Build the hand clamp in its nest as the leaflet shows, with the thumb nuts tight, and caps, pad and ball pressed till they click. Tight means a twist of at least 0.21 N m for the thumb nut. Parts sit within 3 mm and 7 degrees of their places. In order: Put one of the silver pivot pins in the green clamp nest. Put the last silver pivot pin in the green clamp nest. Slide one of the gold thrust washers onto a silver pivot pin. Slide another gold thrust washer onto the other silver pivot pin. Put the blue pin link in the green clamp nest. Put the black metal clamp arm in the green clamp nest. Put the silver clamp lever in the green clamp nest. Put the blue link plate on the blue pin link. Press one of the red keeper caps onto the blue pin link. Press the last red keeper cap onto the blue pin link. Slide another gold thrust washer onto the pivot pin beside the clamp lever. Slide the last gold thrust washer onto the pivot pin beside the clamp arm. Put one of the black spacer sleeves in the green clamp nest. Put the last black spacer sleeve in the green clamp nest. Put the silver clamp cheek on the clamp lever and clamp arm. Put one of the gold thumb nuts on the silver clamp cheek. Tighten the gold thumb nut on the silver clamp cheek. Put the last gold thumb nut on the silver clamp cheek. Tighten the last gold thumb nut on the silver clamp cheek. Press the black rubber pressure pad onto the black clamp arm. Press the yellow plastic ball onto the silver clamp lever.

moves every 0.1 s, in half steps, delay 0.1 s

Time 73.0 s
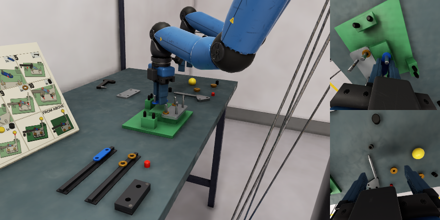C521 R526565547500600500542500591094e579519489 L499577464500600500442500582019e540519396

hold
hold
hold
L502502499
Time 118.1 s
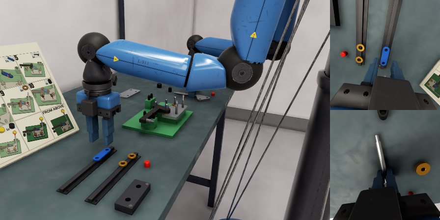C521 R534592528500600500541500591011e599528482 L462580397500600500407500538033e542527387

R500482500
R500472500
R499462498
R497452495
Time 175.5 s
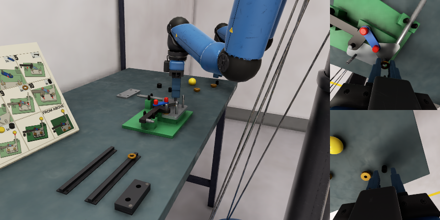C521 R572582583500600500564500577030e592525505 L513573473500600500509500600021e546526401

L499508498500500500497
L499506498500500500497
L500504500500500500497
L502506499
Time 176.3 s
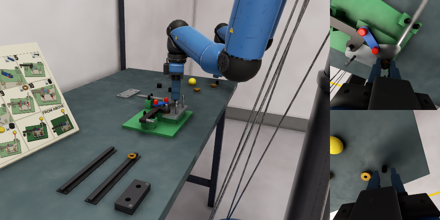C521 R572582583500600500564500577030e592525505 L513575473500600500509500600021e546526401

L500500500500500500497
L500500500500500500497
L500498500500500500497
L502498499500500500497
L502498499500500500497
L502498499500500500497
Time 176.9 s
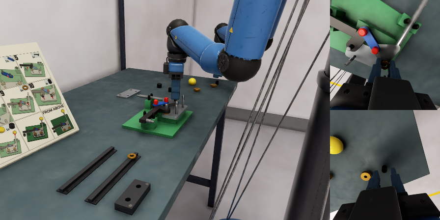C521 R572582583500600500564500577030e592525505 L513575473500600500509500600021e546526401

L500498500500500500497
L500498500500500500497
L500498500500500500497
L500500500500500500497
L500500500500500500497
L501502497500500500497
L501502497500500500497
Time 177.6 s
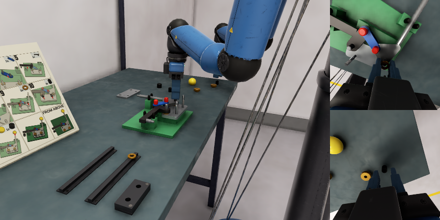C521 R572582583500600500564500577030e592525505 L513574473500600499509500600021e546526401

L501502497500500500497
L501500497500500500497
L500502500500500500497
L500504500500500500497
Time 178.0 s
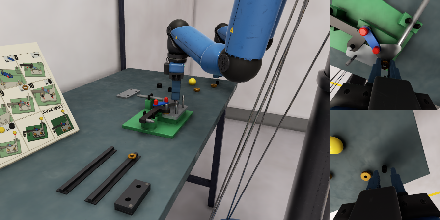C521 R572582583500600500564500577030e592525505 L513575472500600500509500600021e546526400

L500504500
hold
L500502500500500500497
L500502500500500500497
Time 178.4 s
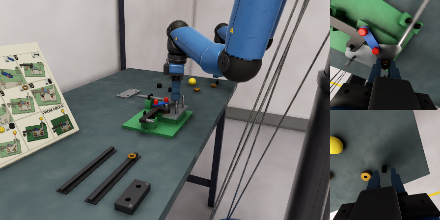C521 R572582583500600500564500577030e592525505 L513575472500600500509500600021e546526400

L500502500500500500497
L500502500501500502497
L500502500501500502497
L502502499500500500497
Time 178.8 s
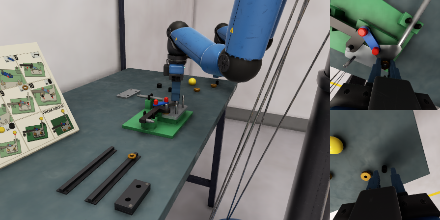C521 R572582583500600500564500577030e592525505 L513576472500600500509500600021e546526400

L501504497
L499504498500500500497
L500504500
hold
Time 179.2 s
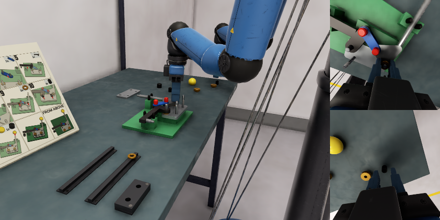C521 R572582583500600500564500577030e592525505 L513577472500600500509500600021e546526400

L500502500500500500497
L500502500500500500497
L500500500500500500497
L500500500500500500497
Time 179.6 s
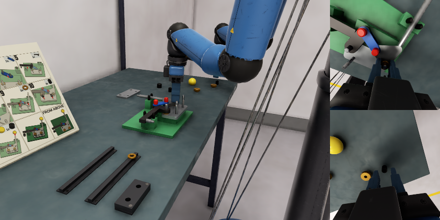C521 R572582583500600500564500577030e592525505 L513577472500600500509500600021e546526400

L500500500500500500497
L502500499500500500497
L502498499500500500497
L500498500500500500497
L500500500500500500497
L500500500500500500497
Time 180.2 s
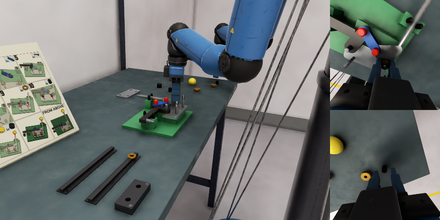C521 R572582583500600500564500577030e592525505 L513577472500600500509500600021e546526400

L500500500500500500497
L500498500500500500511
hold
hold
hold
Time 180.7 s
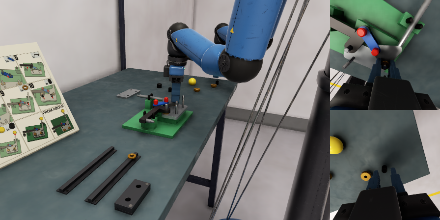C521 R572582583500600500564500577030e592525505 L513577472500600500509500600021e546526400

hold
hold
L502494499500500500503
L502488499
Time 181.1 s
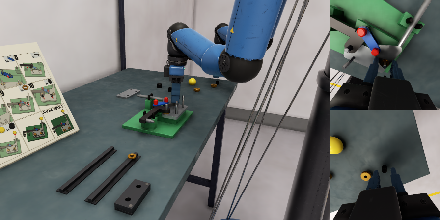C521 R572582583500600500564500577030e592525505 L513577472500600500509500600035e546526400

L499476498
L498464497500498500500
L495456484500488500500
L488456467499476498500
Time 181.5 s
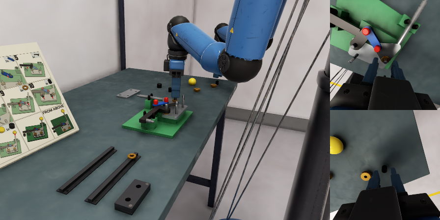C521 R572582583500600500564500577030e592525505 L513571472499600500507500600035e546526400

L477472443499470498500
L468490425500466500500
L464502419500462500500
L462506417500462500500
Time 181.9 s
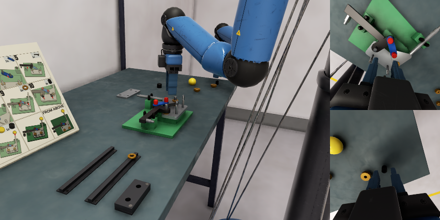C521 R572582583500600500564500577030e592525505 L507566458500600500483500598035e547527394

L462506413500464500500
L461506411498462501500
L459508412498462501500
L460512414498464501500
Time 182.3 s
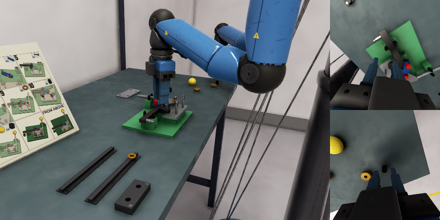C521 R572582583500600500564500577030e592525505 L499567439501600500455500589035e553528385

L463508414498464501500
L465504413498462501500
L465504413498462501500
L466508415498462501500
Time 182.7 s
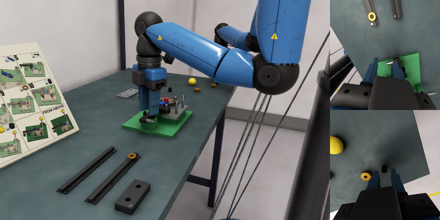C521 R572582583500600500564500577030e592525505 L491569420501600501432500573035e558527382

L469524420498462501500
L473540427498464501500
L479548439498468501500
L483550456498474501500
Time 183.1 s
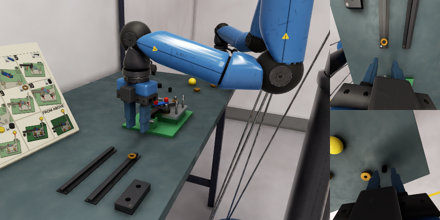C521 R572582583500600500564500577030e592525505 L485575403500600501414500551035e561527383

L488544467498484501500
L491532475
L493522483
L495514489500500500500
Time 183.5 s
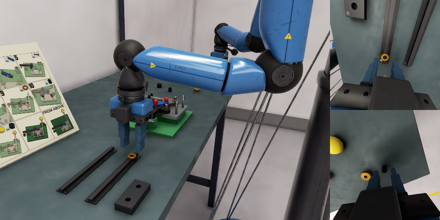C521 R572582583500600500564500577030e592525505 L482584396500600500409500542035e561527384

hold
hold
L500500500
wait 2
L500506500
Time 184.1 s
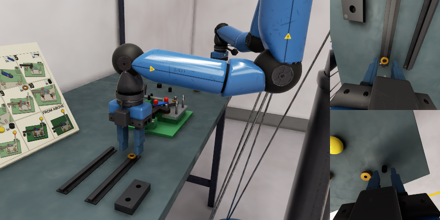C521 R572582583500600500564500577030e592525505 L482585395501600500409500542035e561527385

L502512499
L502518499
L502522499
L502518499
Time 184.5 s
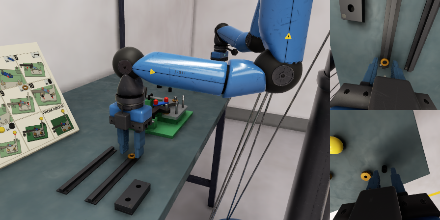C521 R572582583500600500564500577030e592525505 L482587395501600500409500542035e561527385

L503514501
L501508502
hold
hold
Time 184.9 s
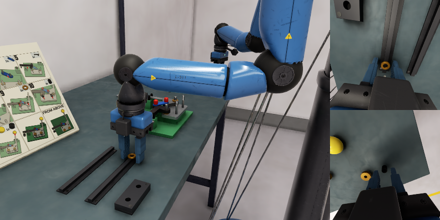C521 R572582583500600500564500577030e592525505 L483591395501600500409501542035e561527384

hold
L500500500500500500497
L500500500500500500497
hold
hold
L500498500500500500497
L500500500500500500497
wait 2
L502498499500500500497
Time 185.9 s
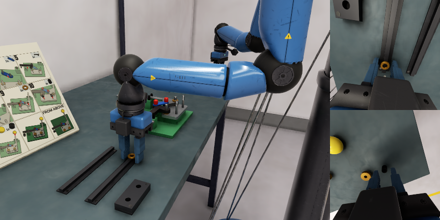C521 R572582583500600500564500577030e592525505 L482591395501600500409500542032e561527384

hold
L500500500500500500497
hold
L500500500500500500497
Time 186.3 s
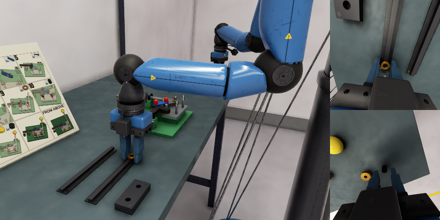C521 R572582583500600500564500577030e592525505 L482591395501600500409500542026e561527384

hold
L500500500500500500497
hold
L500498500500500500497
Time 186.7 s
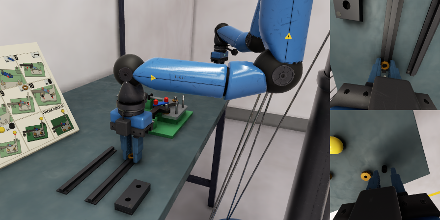C521 R572582583500600500564500577030e592525505 L482591395501600500409501542021e561527384

hold
L500500500500500500497
L500500500500500500497
L500500500500500500497
L500500500500500500497
L500500500500500500497
L500496500500500500497
L502490499500500500497
L502478499500502500497
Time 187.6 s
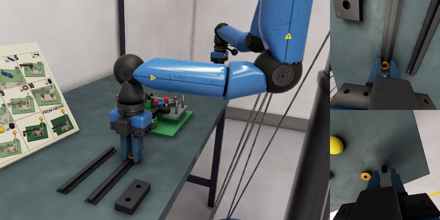C521 R572582583500600500564500577030e592525505 L482591395501600500409501542021e561527384

L500466500500506500497
L503454508500514500497
L508444519500524500497
L514448536500530500500
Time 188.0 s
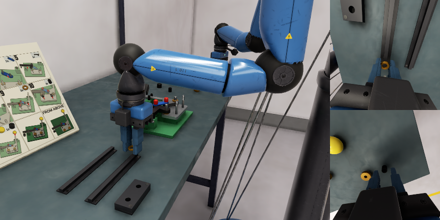C521 R572582583500600500564500577030e592525505 L483583396500600500412500547021e562527384

L522462555500534500500
L529474570500534500500
L530482576502534499500
L528486580502536499500
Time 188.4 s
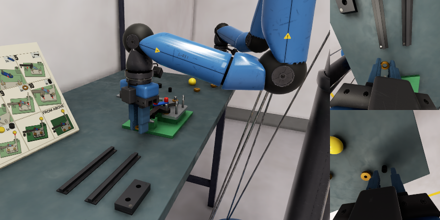C521 R572582583500600500564500577030e592525505 L487574407500600499426500567021e562527382

L528488580502536499500
L528486580502534499500
L527484578502534499500
L529484577502536499500
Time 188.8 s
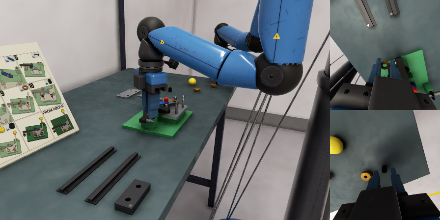C521 R572582583500600500564500577030e592525505 L493571425500600500447500585021e559527381

L528488575502536499500
L527494571500534500500
L530500564500532500500
L528508554502524499500
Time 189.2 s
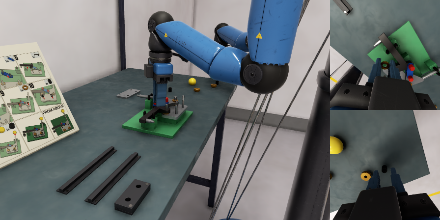C521 R572582583500600500564500577030e592525505 L499568441499600500472500596021e553528385

L521512543502512499500
L515512531
L508510519502500499497
L502506511502500499497
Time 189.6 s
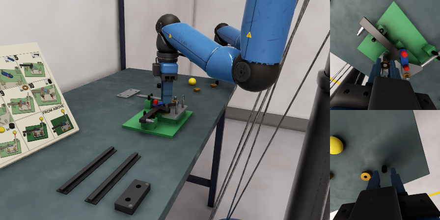C521 R572582583500600500564500577030e592525505 L504571451500600500483500598021e551528388

L502502503500500500497
hold
hold
L500498500500500500497
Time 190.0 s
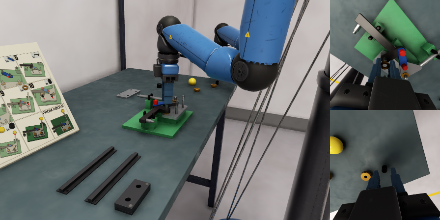C521 R572582583500600500564500577030e592525505 L505572452500600500483500599021e551528388

L500498500500500500497
L500500500500500500497
L500500500500500500497
L500500500500500500497
L500500500500500500497
L500502500500500500497
L498506501500500500497
L498510501500500500497
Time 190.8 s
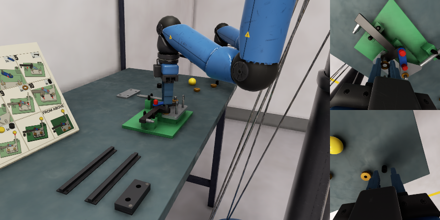C521 R572582583500600500564500577030e592525505 L505572452500600500483500599021e551528388

L498512501
L498510501500500500497
L500504500
L500500500500500500497
